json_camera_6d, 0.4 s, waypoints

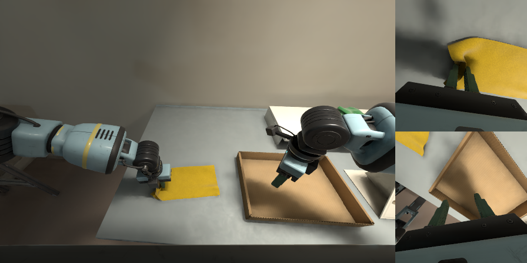R 259 138 440, 0 70 71, 64 -55 54, 60. L -153 218 570, 0 70 72, 100 -6 6, 15. Base. Head 0 46. Camera 574, 0 -70 -72
{"right": {"position": [0.259, 0.138, 0.440], "rotation": [-0.765, -0.460, 0.451, 0.644, -0.546, 0.536], "gripper": 0.060}, "left": {"position": [-0.153, 0.218, 0.570], "rotation": [-0.084, -0.716, 0.693, 0.996, -0.059, 0.060], "gripper": 0.015}, "base": [0.000, 0.000, 0.000], "head": [-0.001, 0.798]}

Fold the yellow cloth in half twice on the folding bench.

{"right": {"position": [0.259, 0.137, 0.440], "rotation": [-0.765, -0.460, 0.451, 0.644, -0.546, 0.536], "gripper": 0.060}, "left": {"position": [-0.148, 0.219, 0.572], "rotation": [-0.076, -0.715, 0.695, 0.997, -0.054, 0.053], "gripper": 0.009}, "base": [0.000, 0.000, 0.000], "head": [-0.001, 0.798]}
